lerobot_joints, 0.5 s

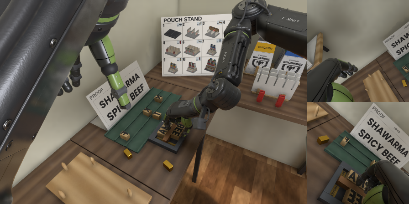R joints 95 37 -118 132 34 -79 109, 411 -110 49, 8 0 -100, 100 0 8, 24, tips 15 20 124, 15 74 125, 7 43 73, -10 40 64, -22 40 56. L joints 98 32 -56 110 72 -114 67, 448 116 352, 0 0 -100, -100 0 0, 96, tips 15 12 123, 21 -106 124, 4 -106 125, -13 -107 122, -28 -104 102. Torso joints 354. Base. Camera 240 256 514, 44 -63 -64, -85 -52 -7
{"right_j1.pos": 95.3, "right_j2.pos": 37.1, "right_j3.pos": -118.2, "right_j4.pos": 132.4, "right_j5.pos": 33.6, "right_j6.pos": -78.8, "right_j7.pos": 109.1, "right_grip.pos": 25, "right_thumb_x.pos": 15.2, "right_thumb_y.pos": 19.7, "right_thumb_z.pos": 124.0, "right_index_x.pos": 14.8, "right_index_y.pos": 74.0, "right_index_z.pos": 125.2, "right_middle_x.pos": 6.7, "right_middle_y.pos": 43.2, "right_middle_z.pos": 73.3, "right_ring_x.pos": -9.6, "right_ring_y.pos": 40.3, "right_ring_z.pos": 63.8, "right_little_x.pos": -21.7, "right_little_y.pos": 39.7, "right_little_z.pos": 56.3, "left_j1.pos": 98.3, "left_j2.pos": 31.8, "left_j3.pos": -55.5, "left_j4.pos": 110.4, "left_j5.pos": 72.0, "left_j6.pos": -114.4, "left_j7.pos": 67.3, "left_grip.pos": 100, "left_thumb_x.pos": 15.0, "left_thumb_y.pos": 12.0, "left_thumb_z.pos": 123.1, "left_index_x.pos": 21.1, "left_index_y.pos": -105.7, "left_index_z.pos": 124.2, "left_middle_x.pos": 4.0, "left_middle_y.pos": -106.2, "left_middle_z.pos": 125.3, "left_ring_x.pos": -12.6, "left_ring_y.pos": -106.9, "left_ring_z.pos": 121.5, "left_little_x.pos": -28.2, "left_little_y.pos": -104.4, "left_little_z.pos": 102.2, "t1.pos": 353.7, "forward.pos": 0.0, "left.pos": 0.0, "turn_left.pos": 0.0}

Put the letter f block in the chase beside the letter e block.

{"right_j1.pos": 97.4, "right_j2.pos": 29.5, "right_j3.pos": -114.4, "right_j4.pos": 117.5, "right_j5.pos": 42.1, "right_j6.pos": -72.6, "right_j7.pos": 102.5, "right_grip.pos": 25, "right_thumb_x.pos": 15.2, "right_thumb_y.pos": 19.7, "right_thumb_z.pos": 124.1, "right_index_x.pos": 14.8, "right_index_y.pos": 74.0, "right_index_z.pos": 125.2, "right_middle_x.pos": 6.6, "right_middle_y.pos": 43.3, "right_middle_z.pos": 74.1, "right_ring_x.pos": -9.6, "right_ring_y.pos": 40.2, "right_ring_z.pos": 65.6, "right_little_x.pos": -21.4, "right_little_y.pos": 39.6, "right_little_z.pos": 58.9, "left_j1.pos": 98.2, "left_j2.pos": 31.8, "left_j3.pos": -55.6, "left_j4.pos": 110.6, "left_j5.pos": 71.9, "left_j6.pos": -114.3, "left_j7.pos": 67.4, "left_grip.pos": 100, "left_thumb_x.pos": 15.0, "left_thumb_y.pos": 12.0, "left_thumb_z.pos": 123.1, "left_index_x.pos": 21.1, "left_index_y.pos": -105.6, "left_index_z.pos": 124.2, "left_middle_x.pos": 4.0, "left_middle_y.pos": -106.2, "left_middle_z.pos": 125.3, "left_ring_x.pos": -12.6, "left_ring_y.pos": -106.9, "left_ring_z.pos": 121.5, "left_little_x.pos": -28.2, "left_little_y.pos": -104.4, "left_little_z.pos": 102.2, "t1.pos": 355.1, "forward.pos": 0.0, "left.pos": -0.1, "turn_left.pos": 0.0}
